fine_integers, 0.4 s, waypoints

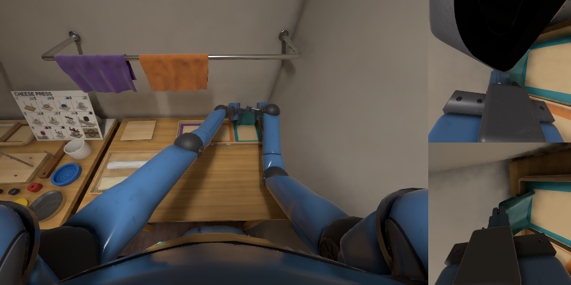R 791 -292 135, 76 -1 -65, -65 0 -76, 3. L 789 -200 138, 58 -65 -49, -64 0 -77, 4. Base. Camera 104 -3 743, 59 -2 -81, -3 -100 0
79085,-29151,13483,-17003,17128,-7991,340,78900,-20010,13837,-14969,21377,-15259,351,0,0,0

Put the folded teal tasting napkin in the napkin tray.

68554,-29087,8923,-17763,17903,-7078,623,68359,-19942,9220,-16267,22054,-14582,563,7,-1,0
